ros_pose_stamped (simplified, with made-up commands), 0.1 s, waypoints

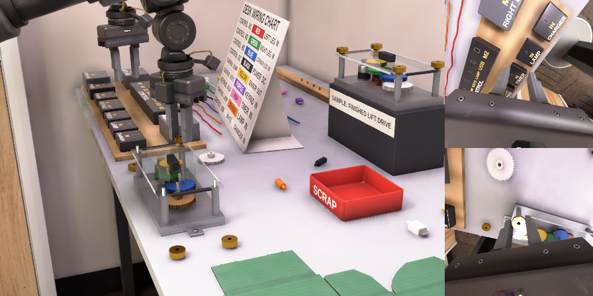R 488 -119 893, 0 0 -100, 53 -85 0, 25. L 433 192 954, 0 0 -100, -94 -33 0, 35. Base. Camera 251 -1207 1272, 27 90 -35, 95 -30 -3
right_pose: {position: {x: 0.4877, y: -0.1193, z: 0.8926}, orientation: {x: 0.962, y: 0.274, z: 0.001, w: 0.001}}
right_gripper: {position: 0.0251}
left_pose: {position: {x: 0.4333, y: 0.1919, z: 0.9537}, orientation: {x: 0.815, y: -0.580, z: 0.001, w: 0.001}}
left_gripper: {position: 0.0350}
base: {forward: 0.0000, left: 0.0000, turn_left: 0.000}

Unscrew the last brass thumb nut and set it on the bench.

right_pose: {position: {x: 0.4879, y: -0.1193, z: 0.8934}, orientation: {x: 0.867, y: 0.498, z: 0.001, w: 0.000}}
right_gripper: {position: 0.0215}
left_pose: {position: {x: 0.4337, y: 0.1914, z: 0.9536}, orientation: {x: 0.815, y: -0.580, z: 0.001, w: 0.001}}
base: {forward: -0.0003, left: 0.0000, turn_left: -0.001}
